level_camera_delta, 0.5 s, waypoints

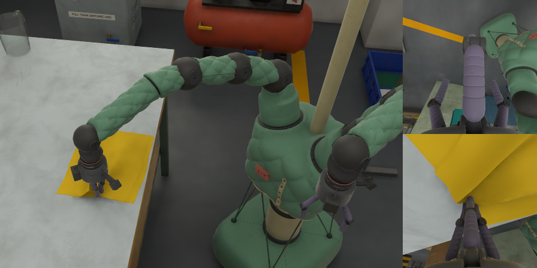R -277 1191 840, 0 100 -2, 11 2 99, 6. L 350 983 639, 0 100 0, -64 0 77, 102. Camera 2027, 3 73 68, 100 -4 0

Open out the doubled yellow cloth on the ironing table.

R506340560428500508497 L500499501
